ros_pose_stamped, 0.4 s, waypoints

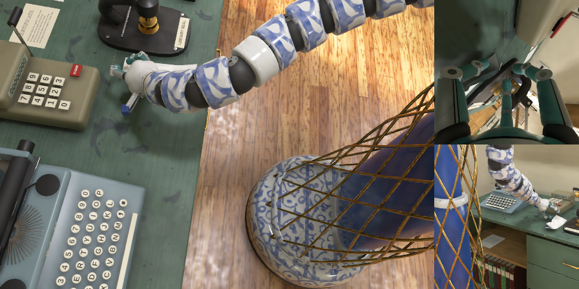R 782 -112 837, 59 -57 -57, 41 -40 82, 40, tips 0 -43 146, 18 10 147, -18 10 146. Camera 575 457 1664, -6 -43 -90, -99 -11 12
pose: {position: {x: 0.7821, y: -0.1125, z: 0.8374}, orientation: {x: 0.815, y: 0.348, z: 0.181, w: 0.426}}
gripper: {position: 0.0402}
thumb: {thumb_x: 0.0000, thumb_y: -0.0430, thumb_z: 0.1464}
index: {index_x: 0.0178, index_y: 0.0103, index_z: 0.1468}
middle: {middle_x: -0.0178, middle_y: 0.0105, middle_z: 0.1465}

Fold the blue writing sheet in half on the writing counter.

pose: {position: {x: 0.7815, y: -0.1127, z: 0.9028}, orientation: {x: 0.815, y: 0.348, z: 0.181, w: 0.426}}
gripper: {position: 0.0398}
thumb: {thumb_x: 0.0000, thumb_y: -0.0431, thumb_z: 0.1464}
index: {index_x: 0.0179, index_y: 0.0110, index_z: 0.1468}
middle: {middle_x: -0.0181, middle_y: 0.0108, middle_z: 0.1465}
